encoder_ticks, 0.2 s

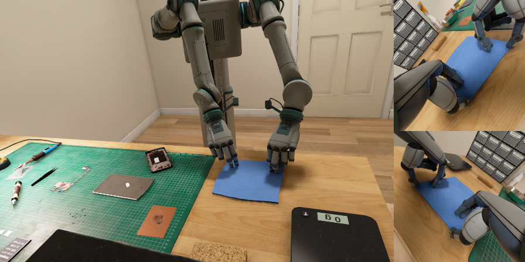R joints 114 -22 4 86 -3 17 22, 610 -6 18, 4 21 -98, 100 0 4, 29, tips 15 25 122, 24 69 123, 6 70 123, -8 31 78, -18 32 70. L joints 104 -9 -11 65 -105 35 68, 667 121 17, 1 1 -100, -77 64 0, 29, tips 15 -26 122, 23 -70 123, 7 -70 123, -8 -31 78, -18 -32 71. Torso joints 800. Camera 1307 -82 479, -90 -3 -44, 3 99 -13
3347,1799,2090,3032,2013,2242,2293,29,15,25,122,24,69,123,6,70,123,-8,31,78,-18,32,70,3230,1944,1918,2784,848,2447,2824,29,15,-26,122,23,-70,123,7,-70,123,-8,-31,78,-18,-32,71,800

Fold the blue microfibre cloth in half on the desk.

3342,1799,2088,3028,2013,2241,2293,29,15,25,122,24,70,123,6,70,123,-9,31,77,-17,32,71,3224,1943,1916,2778,846,2448,2828,29,15,-26,122,24,-70,123,6,-70,123,-9,-31,78,-18,-32,71,800
